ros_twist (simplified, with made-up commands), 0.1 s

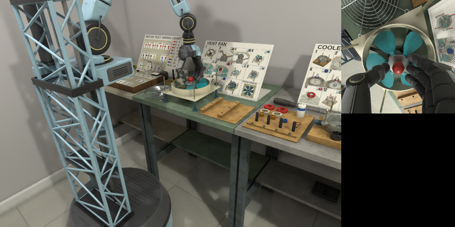R 452 -245 931, -1 1 -100, 86 -51 -1, 41, tips 0 -33 176, 30 31 178, 0 31 178, -30 31 178. Camera -541 -923 1322, 68 58 -45, 61 -79 -8

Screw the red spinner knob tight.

twist: {linear: {x: -0.002, y: 0.003, z: 0.009}, angular: {x: 0.00, y: 0.00, z: -0.03}}
gripper: {position: 0.041}
thumb: {thumb_x: 0.000, thumb_y: 0.000, thumb_z: 0.000}
index: {index_x: 0.000, index_y: 0.000, index_z: 0.000}
middle: {middle_x: 0.000, middle_y: 0.000, middle_z: 0.000}
ring: {ring_x: 0.000, ring_y: 0.000, ring_z: 0.000}
